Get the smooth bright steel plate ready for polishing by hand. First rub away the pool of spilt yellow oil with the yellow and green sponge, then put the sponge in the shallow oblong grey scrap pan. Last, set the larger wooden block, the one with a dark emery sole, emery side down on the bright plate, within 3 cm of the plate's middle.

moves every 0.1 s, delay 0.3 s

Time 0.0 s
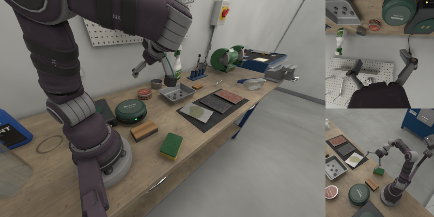C539 R486530342467562571426530440092e467493292

hold
R502503498500498495500
R505508496501496488500
R509515492502492479500
R512522488502488470500
R515527485500484463500
R516530483498481459500
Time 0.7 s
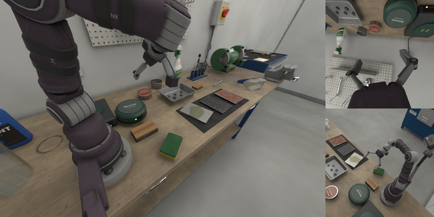C539 R487532341471564571431537438092e466492292

R517531481495479457500
R517532480493477457500
R517533478491475458500
R516534477490473460500
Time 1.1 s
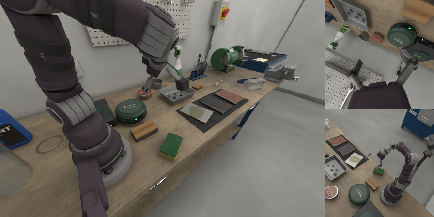C539 R492539337484572568458557430092e462491294

R516535476489471462500
R516535475488469464500
R515536474487467465500
R515537473487465467500
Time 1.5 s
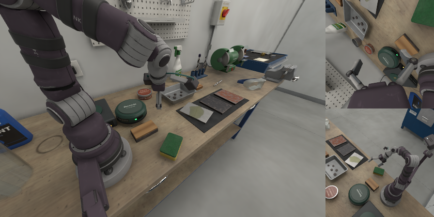C539 R497550331502580560504560420092e458490295

R514539473487464468500
R513540472487463470500e526509490
R511541473488464472500
R510541474488467475500
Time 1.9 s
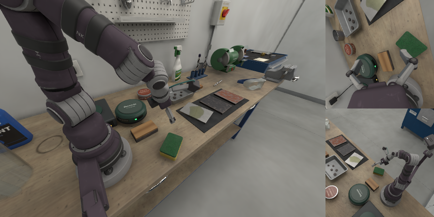C539 R502561323513584553551540424092e460490294

R507540478490473480500
R505537484492480485500
R503528490495487491500
R501517495
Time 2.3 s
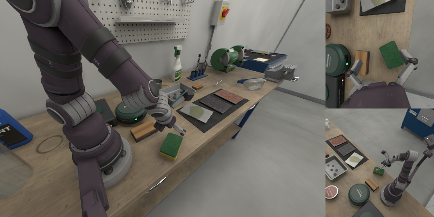C539 R506573315519585549583512446092e469494290

hold
hold
hold
hold
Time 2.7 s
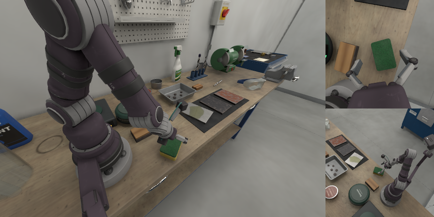C539 R507582312521586547591501458092e477499287

R502508499
R504516497
R504524497
R503527497
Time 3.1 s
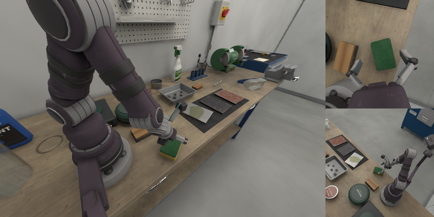C539 R507582311521586547591500458092e477499287

R502525498
R501521499500501500460
R500515499500501500460
R500509500499501500460
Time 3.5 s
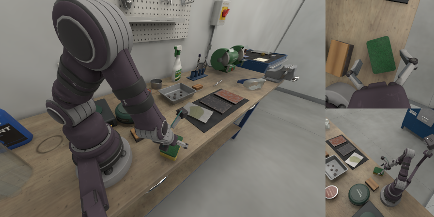C539 R508589311521586547591500458092e482503285

R500505500
R500502500500500500460
R500501500500500500464
hold
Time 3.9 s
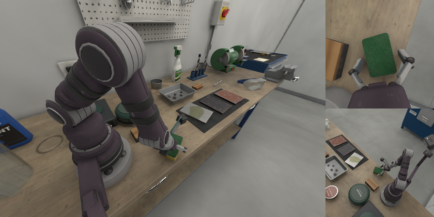C539 R508594310522586547591500458082e485508284

hold
hold
hold
hold
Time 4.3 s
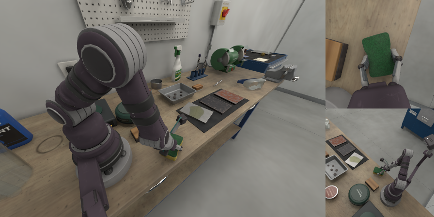C539 R508594310522586547591500458052e486508284

R500489500
R500475501
R503457502499501500500
R508445506498502499500
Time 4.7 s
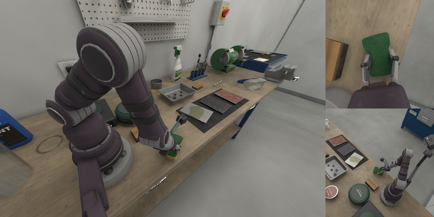C539 R508594310522586547591500458044e486508284

R520445516496506498500
R532452528494510497500
R542467541493514495500
R547481552494516493500
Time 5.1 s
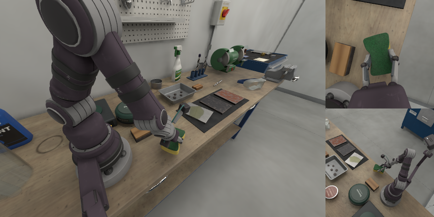C539 R509581311523586545590499456044e479500287

R548490560498517492500
R546495564502516492500
R543497567506515493500
R539499569509513494500
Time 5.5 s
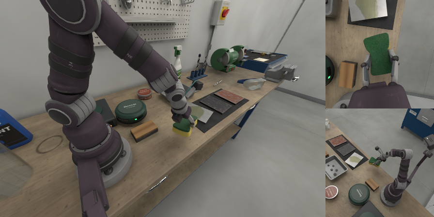C539 R522572323532588535583492445044e474496295

R535502571512512496500
R531507570513511498500
R525516563513509499500
R518525552511507500500
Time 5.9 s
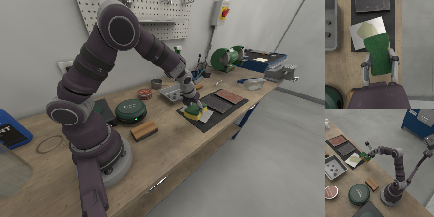C539 R536571346544583534572490431044e483504307

R511531536
R506531521505502499500
R503524510
hold
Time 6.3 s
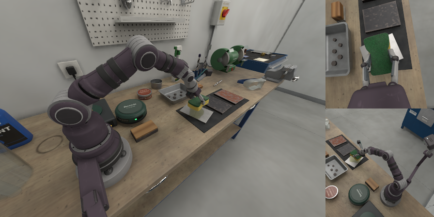C539 R542576362547579539566498425044e488514315

hold
hold
hold
hold
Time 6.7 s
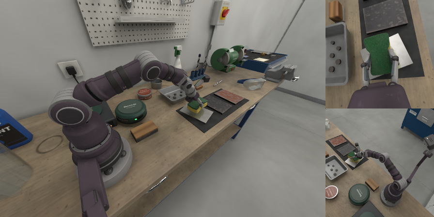C539 R543583366548578541566500425044e490522319

R501509499
R501517498
R502522498
R501522497
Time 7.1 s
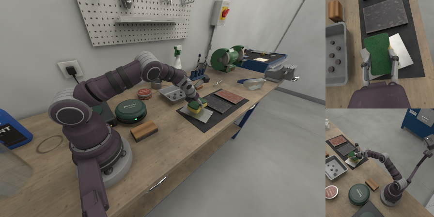C539 R543583366548578541566500425044e490522319

R495516495
R488509494
R481505503
R480503514
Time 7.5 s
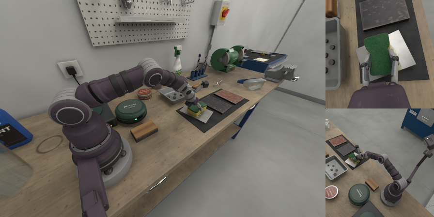C539 R544589365548577542566500425044e491527319

R489503524
R503502526
R518502516500500501500
R527501502
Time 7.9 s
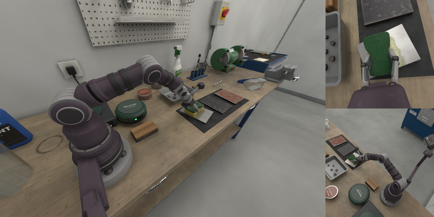C539 R539590366548577541565500424044e490524319

R529501486
R527501475
R520502467
R511502465
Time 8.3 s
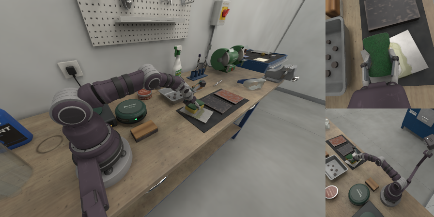C539 R544590371547578541566500425044e489531323

R495502471
R480501482
R470501497
R467501511
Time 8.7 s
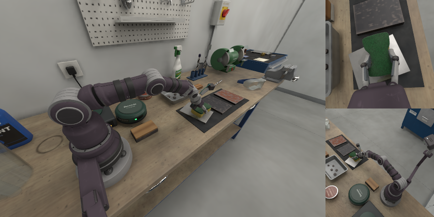C539 R550590362547577542566500425044e492532319

R470502523e493492511
R477502531
R491502534
R504501531
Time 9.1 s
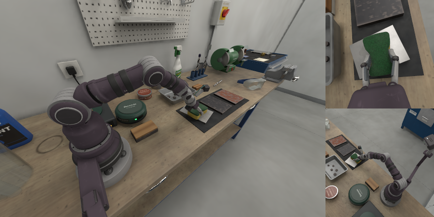C539 R542590361548577542565500424044e492524316

R518501519
R527501504
R530501488
R528501476
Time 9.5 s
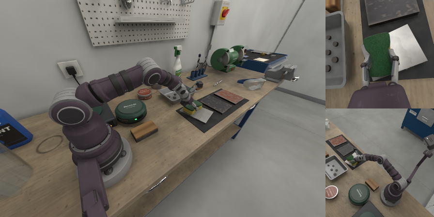C539 R540590371548578541565500424044e489528322

R521501468
R512501465
R496502471
R482502480
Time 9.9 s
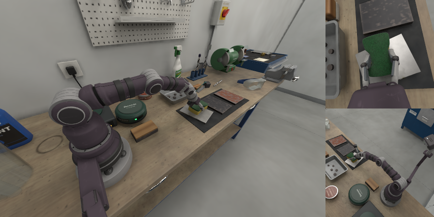C539 R548590367547578542566500425044e491534322

R471502496
R467501509
R470501521
R475499527
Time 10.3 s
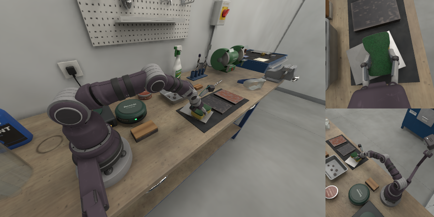C539 R547590359548577542566500425044e493529316

R483488523
R489475517
R490461518500499501500
R487455525500498501500
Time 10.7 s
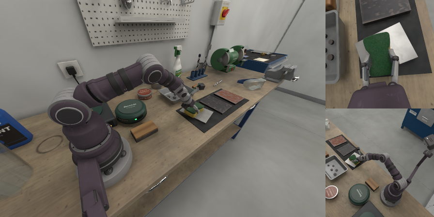C539 R539590365548577541565500424044e491523318

R479462538500496501500
R472474549501495500500
R466485557501494499500
R464491559502494498500
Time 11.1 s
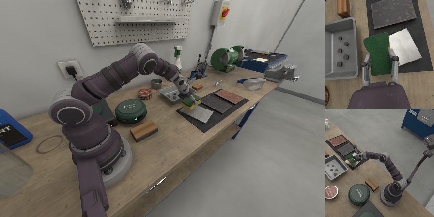C539 R535579371547578542566500425044e487518320

R465495556502495497500
R468498550503496497500
R473503539503497497500
R479507528
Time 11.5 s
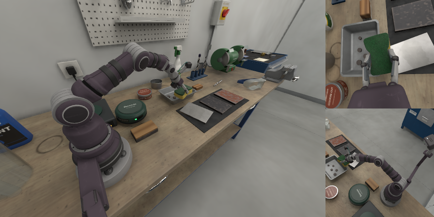C539 R525574388545577545571500429044e481519328

R487507517502498499500
hold
hold
hold
